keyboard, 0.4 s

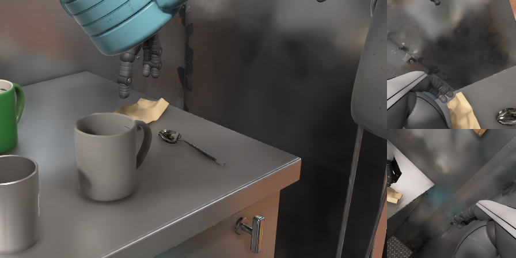R 169 184 1020, 0 100 0, -70 0 71, 96, tips 15 -12 123, 21 106 124, 4 106 125. L -79 311 906, 0 100 1, -35 1 -94, 87, tips 15 4 124, 21 -97 125, 4 -98 125. Camera 400, 1 40 92, 100 -2 0

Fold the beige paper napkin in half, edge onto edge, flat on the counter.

L> d20 f41 w28 k3 e9 j1 x1
